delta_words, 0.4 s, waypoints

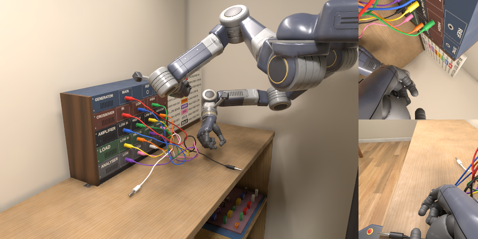R 150 419 1019, 46 78 -43, -70 1 -72, 12, tips 17 28 107, 17 66 108, 7 44 74, -10 41 66, -21 39 59. L 4 145 1056, 32 -42 85, 1 -89 -45, 11, tips 17 -28 106, 18 -66 108, 6 -44 74, -10 -41 65, -21 -40 59. Base. Camera 1311, 0 28 96, 100 1 0

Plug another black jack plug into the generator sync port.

R right 8 down 29 near 3 tipaway 8 ccw 9 tipleft 11 open 1t500500499i500500500m500500500r500500500l500500500 L right 0 open 1t500500500i500500500m500500500r500500499l500500500 B500500500
